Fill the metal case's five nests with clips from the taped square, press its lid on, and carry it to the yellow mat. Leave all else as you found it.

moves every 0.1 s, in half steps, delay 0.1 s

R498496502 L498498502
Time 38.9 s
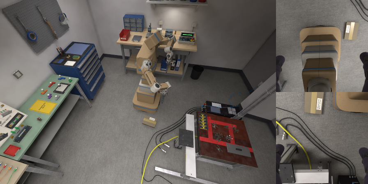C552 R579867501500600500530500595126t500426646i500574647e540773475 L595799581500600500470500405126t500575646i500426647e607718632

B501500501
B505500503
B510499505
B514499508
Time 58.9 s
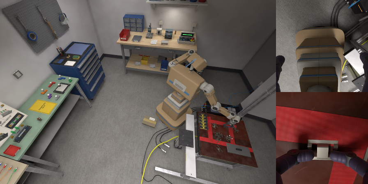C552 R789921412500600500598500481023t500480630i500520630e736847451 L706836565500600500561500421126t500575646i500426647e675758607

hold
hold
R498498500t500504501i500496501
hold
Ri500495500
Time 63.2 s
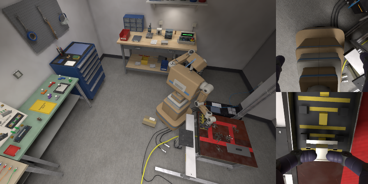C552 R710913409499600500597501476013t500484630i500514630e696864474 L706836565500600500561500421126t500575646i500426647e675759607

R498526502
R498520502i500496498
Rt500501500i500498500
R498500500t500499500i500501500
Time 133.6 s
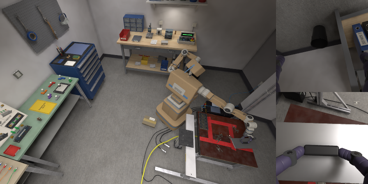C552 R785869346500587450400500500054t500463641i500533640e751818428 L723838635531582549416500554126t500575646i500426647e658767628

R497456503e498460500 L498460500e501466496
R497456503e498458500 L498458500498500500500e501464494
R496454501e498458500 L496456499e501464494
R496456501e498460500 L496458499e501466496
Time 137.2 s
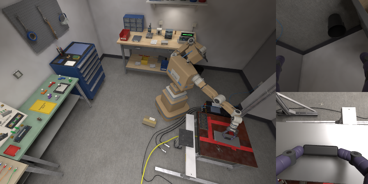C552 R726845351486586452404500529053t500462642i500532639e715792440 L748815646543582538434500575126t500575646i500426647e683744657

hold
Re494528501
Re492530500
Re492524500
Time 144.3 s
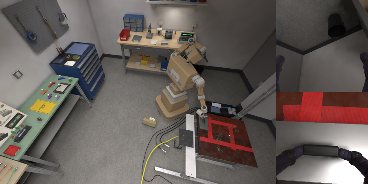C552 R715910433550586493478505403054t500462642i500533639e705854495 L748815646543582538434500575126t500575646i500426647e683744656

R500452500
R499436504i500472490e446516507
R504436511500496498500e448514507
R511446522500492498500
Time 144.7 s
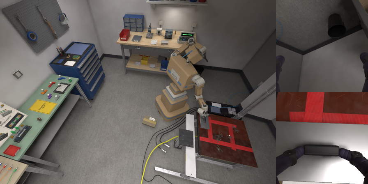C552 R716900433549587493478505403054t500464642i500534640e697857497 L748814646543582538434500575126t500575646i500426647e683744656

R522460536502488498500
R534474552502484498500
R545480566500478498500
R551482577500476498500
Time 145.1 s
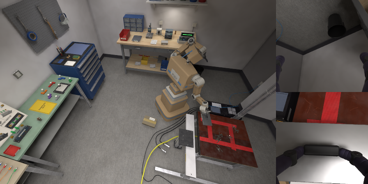C552 R724893445550587500491505401054t500464641i500534640e691858505 L748814647543582538434500575126t500575646i500426647e683744656

R555484585500474498500
R557484586502472498500
R557482586502472498500
R557480584502474498500e482498530
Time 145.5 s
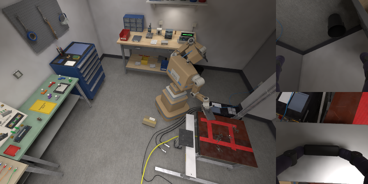C552 R735891461549587509508506400054t500463641i500534640e689858513 L748815647543582538434500575126t500575646i500426647e683744656

R557480588502472498500e477500515
R555482586502472500500e478502505
R557482588500472500500e484504493
R557482584500474498500e496502493
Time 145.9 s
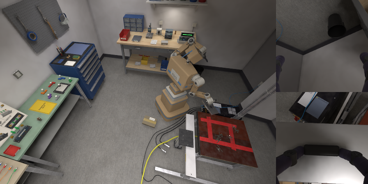C552 R748888480546587519528506404054t500463641i500534640e685858517 L748815647543582538434500575126t500575646i500426647e683744656

R557482586502472498500e512498499
R557482584502472498500e525496503
R557480584502474498500e531496504
R559480586502474498500e540494506
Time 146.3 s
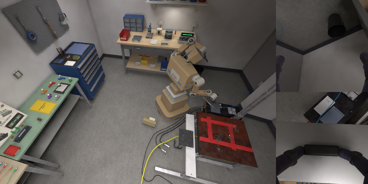C552 R761886500541587528548506412054t500463641i500534640e686858517 L748815647543582538434500575126t500575646i500426647e683744656

R559480584502472498500
R556482582502472498500
R556482582500474498500
R555480578500476500500
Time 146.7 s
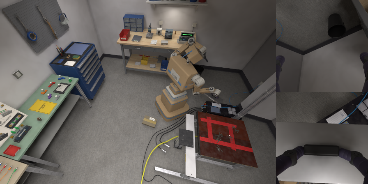C552 R776883521534586537566506425054t500463641i500534640e698855520 L748815647543582538434500575126t500575646i500426647e683744656

R547482566502478500500
R538484555502482498500
R529486541500488498500
R518488529500492498500
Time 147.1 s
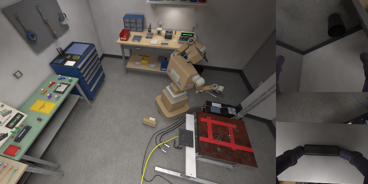C552 R784881533529586541575506435054t500463641i500534640e705851523 L748815647543582538434500575126t500575646i500426647e683744656

R510490516502494498500
hold
R500494500500500500500t500519495i500472489
hold
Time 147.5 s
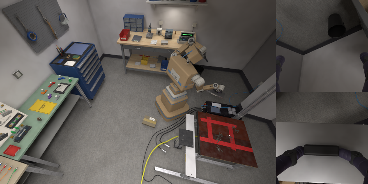C552 R786880536528586543578506437054t500463642i500534640e708849525 L748815647543582538434500575126t500575646i500426647e683744656

hold
hold
R498490498 L496496501
R498486498e504490499 L496490501e502496500
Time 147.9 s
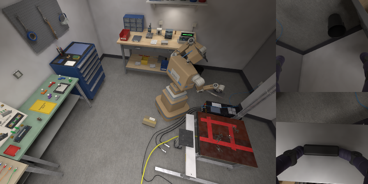C552 R786881536528586542578506437054t500463642i500533640e708849525 L748815647543582538434500575126t500575646i500426647e683744656

R498478500e502482502 L498482500e502488500
R498472500e502472502 L498474500e502482498
R498464500e502466502 L496468501e502474498
R498458498e502458502 L496462501e500468498
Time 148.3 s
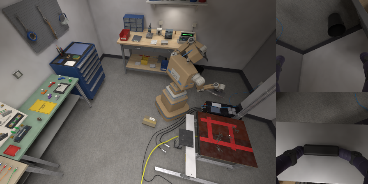C552 R786875536528586542578506437054t500463642i500533640e708844525 L748809647543582538434500575126t500575646i500426647e682739656

R498450498e502454500 L496456501e500464498
R498446500e503454497 L496450501e500462498
R498442500e505454497 L498446500e497460497
R498446498e503456497 L498450500e499460496
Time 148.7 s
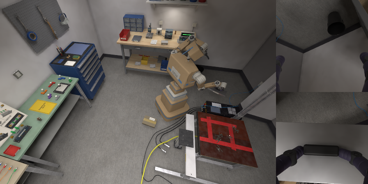C552 R786866536528586542578506437054t500463642i500533640e708837525 L748800647543582538434500575126t500575646i500426647e682732656

R496452499e502456500 L496456501e500464498
R496454501e502456500 L496456501e502464498
R498452500e502454500 L496456501e502464498
R498456500e502454502 L496460501e502464498
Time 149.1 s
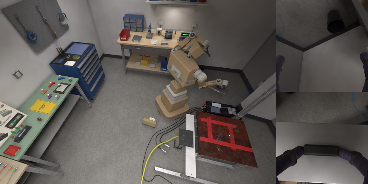C552 R786857536528586542578506437054t500463642i500533640e708828524 L748791647543582538434500575126t500575646i500426647e681723655

R498454500e502454502 L498460500e502464498
R498452500e504456499 L498456500e502464498
R498452498e503456497 L496454499e502464498
R496456499e502456500 L496458499e502464498
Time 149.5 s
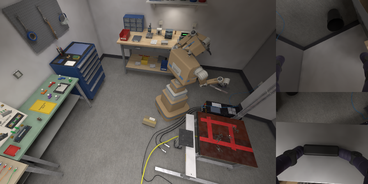C552 R786847536528586542578506437054t500463642i500533640e708816524 L748781647543582538434500575126t500575646i500426647e680712655

R496454501e502456500 L496458501e502462498
R496452501e502454500 L497456503e502462500
R498454500e502454502 L496458501e502464500
R498456500e502456502 L496460501e502466500
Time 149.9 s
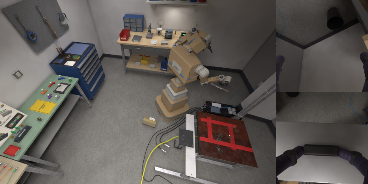C552 R786839536528586542578506437054t500463642i500533640e708809524 L748773647543582538434500575126t500575646i500426647e680706655

R498450500e504456499 L498456500e502462498
R496452499e504456499 L496456501e502462498
R496452499e504456499 L496456501e502462498
R496454501e504456499 L496458501e502464500
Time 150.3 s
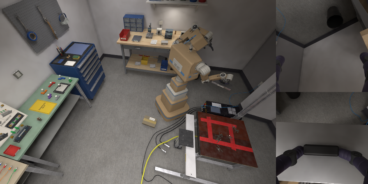C552 R786830536528586542578506437054t500463642i500533640e707800524 L748764647543582538434500575126t500575646i500426647e680697654

R498452500e504456499 L496458501e502464500
R498456500e504456501 L496460501e502464500
R498454500e504456501 L496458501e503464497
R496452501e504456501 L496456501e503462497
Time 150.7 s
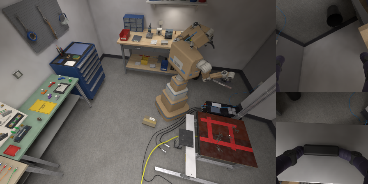C552 R786820536528586542578506437054t500463642i500533640e707788524 L748754647543582538434500575126t500575646i500426647e680686654

R496454499e504458499 L496460499e503464497
R496454501e504456499 L496458501e502464498
R498456500e504456501 L496458501e504464499
R498454500e504456501 L496456501e502464500
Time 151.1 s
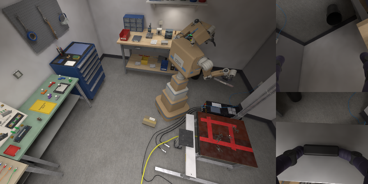C552 R786812536528586542578506437054t500463642i500533640e707782524 L748746647543582538434500575126t500575646i500426647e680680654

R498454500e504458501 L496458501e504464499
R496454499e504458499 L496458501e502464498
R496452499e504456499 L496458501e502462498
R496456501e504456501 L496460501e504464499
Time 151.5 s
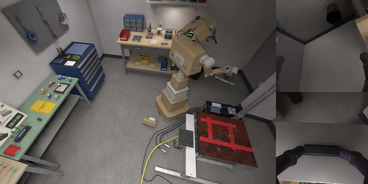C552 R786804536528586542578506437054t500463642i500533640e707773524 L748738647543582538434500575126t500575646i500426647e680671654

R498464500e503456503 L496466501e506468501
R498470500e501462504 L496474501e506474501
R496476501e503474503 L496482501e504484499
L496490501
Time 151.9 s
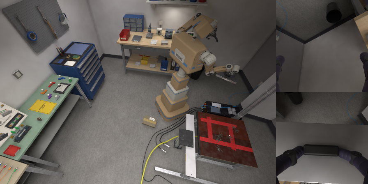C552 R786797536528586542578506437054t500463642i500533640e707764525 L748731647543582538434500575126t500575646i500426647e680663654

hold
hold
hold
hold
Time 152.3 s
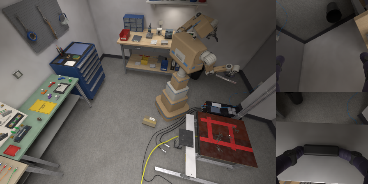C552 R786797536528586542578506437054t500463642i500533640e706763525 L748731647543582538434500575126t500575646i500426647e680662654

hold
B500500499
B499502494
B497506486
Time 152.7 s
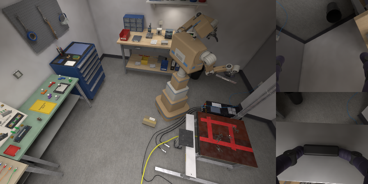C552 R786797536528586542577506437054t500463642i500533640e706763525 L748731646543582537435500576126t500575646i500426647e680662654

B495509478
B493512471
B491515463
B490518454
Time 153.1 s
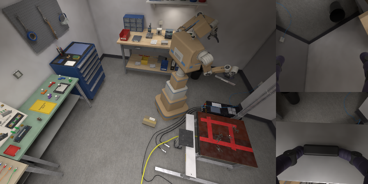C552 R778797527532586540571506430054t500463642i500533640e698763524 L750731641546582533442500581126t500575646i500426647e683662655

Ri500472488 B489520448
R498492500 B487523443
B486526437
B486527432
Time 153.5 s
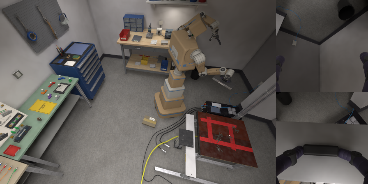C552 R761797511538586534558506419053t500462642i500532639e681763522 L754731628551582525457500590126t500575646i500426647e690662654

B485529428
B483531423
B483531422
B483533419
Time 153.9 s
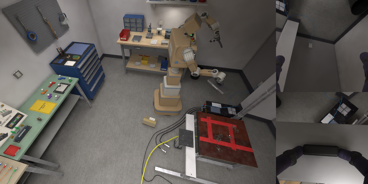C552 R735797497545586524538506408053t500462642i500532639e660763525 L754731612556582513478500598126t500575646i500426647e699662651

B483534417
B483533419
B482534417
B483533419
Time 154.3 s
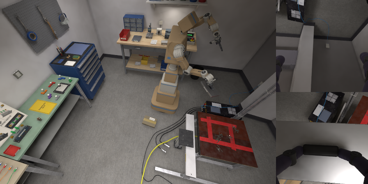C552 R708797488549586514517506402053t500462642i500532639e644763531 L752731597557582500500500600126t500575646i500426647e705662648

B484532421
B484531424
B485529429
B486527433
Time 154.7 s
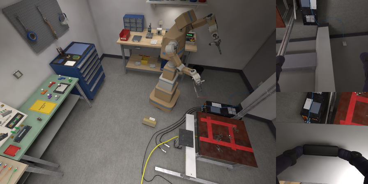C552 R673797486551586500491506401053t500462642i500532639e621763547 L744731580555582485526500597126t500575646i500426647e713662640

B487524439
B488522445
B488521449
B490517457
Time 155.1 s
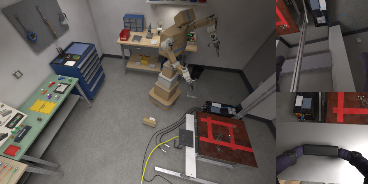C552 R654797489550586493476506403053t500462642i500532639e612763556 L738731571552582477541500591126t500575646i500426647e716662636

B492514464
B494511472
B496508480
B497505488
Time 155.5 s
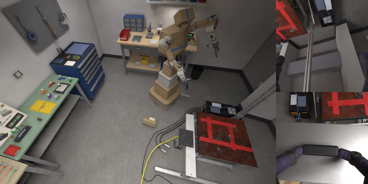C552 R641797493549586487466506406053t500462642i500532639e605763564 L733731565549582472550500587126t500575646i500426647e718662632

B499501495
B500498496
B501494491
B501490485
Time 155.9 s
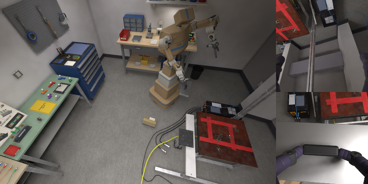C552 R638797493549586486464506407053t500462642i500532639e603763566 L732731563549582471552500585126t500575646i500426647e718662631

B502487479
B502483473
B502480467
B503476461
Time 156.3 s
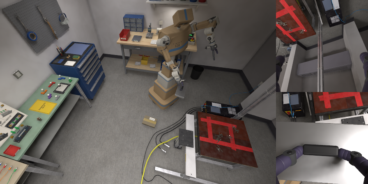C552 R623797488548586483457506410053t500462642i500532639e595763563 L721731551546582467558500582126t500575646i500426647e714662621

B503473455
B503470450
B503466446
B503464442
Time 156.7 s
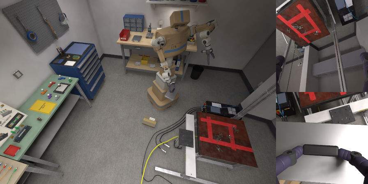C552 R592797481545586476445506417053t500462642i500532639e577763559 L699731529541582461569500573126t500575646i500426647e702662601

B504462437
B504459434
B503456429
B503455426
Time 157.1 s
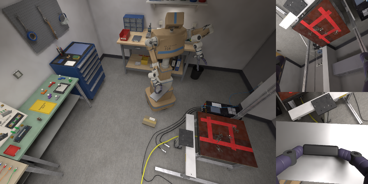C552 R543797478538586467428506431053t500462642i500532639e542763559 L658731502532582453583500556126t500575646i500426647e674662568

B504453423
B504450420
B503450419
R501494504 B503449417
